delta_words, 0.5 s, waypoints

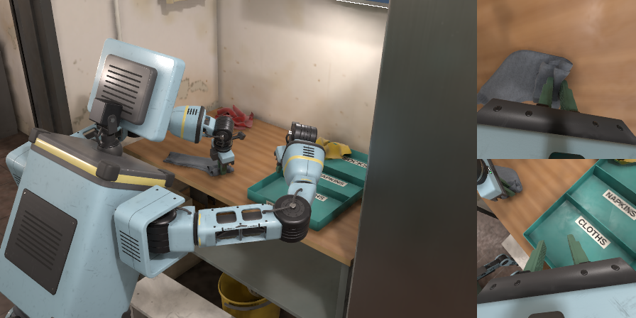R 159 830 1485, -16 82 54, 96 1 27, 43. L -62 950 1687, -5 95 30, 41 30 -86, 14. Base. Camera 969, 0 47 88, 100 0 0

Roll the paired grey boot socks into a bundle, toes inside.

R away 1 L left 1 down 4 away 5 tipaway 0 close 8 B500500500
